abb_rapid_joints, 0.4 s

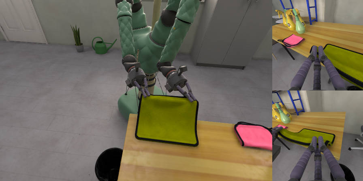R joints -43 61 46 49 142 40 -15, 476 478 859, 30 94 -18, 89 -21 41, 6. L joints 46 6 58 97 -150 84 10, 334 624 860, 23 96 -17, 90 -15 40, 6. Torso joints 155. Camera 832 824 1324, -48 -57 -66, -78 63 3
T_ROB_R: MoveAbsJ [-43.1,60.7,45.7,49.4,142.4,40.4,-15.1], vmax, fine, tool0;
T_ROB_R: g_MoveTo 5.8;
T_ROB_L: MoveAbsJ [45.6,5.6,58.3,97.4,-149.8,83.8,9.7], vmax, fine, tool0;
T_ROB_L: g_MoveTo 5.6;
Set_torso [155.0];

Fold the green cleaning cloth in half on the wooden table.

T_ROB_R: MoveAbsJ [-44.6,51.7,45.3,56.1,139.9,34.6,-9.8], vmax, fine, tool0;
T_ROB_R: g_MoveTo 5.6;
T_ROB_L: MoveAbsJ [43.1,-4.4,54.3,106.3,-145.3,77.1,4.0], vmax, fine, tool0;
T_ROB_L: g_MoveTo 5.5;
